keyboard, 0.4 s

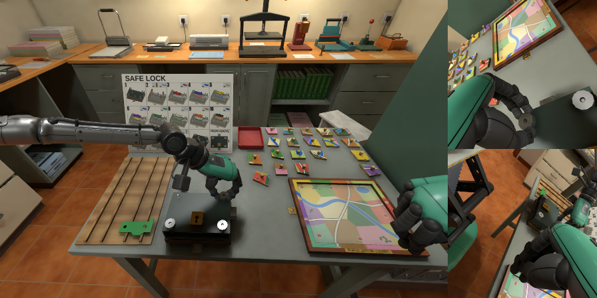R 287 305 123, 0 100 0, -100 0 8, 0, tips 15 58 119, 22 45 123, 5 40 120, -10 42 57, -21 42 52. L -6 429 307, -1 100 0, -99 -1 -14, 17, tips 16 -30 124, 24 -61 125, 6 -63 125, -10 -43 56, -22 -42 51. Base. Head 6 34. Camera 1308, -1 65 76, 100 1 0

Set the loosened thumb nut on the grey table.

L> q28 x15
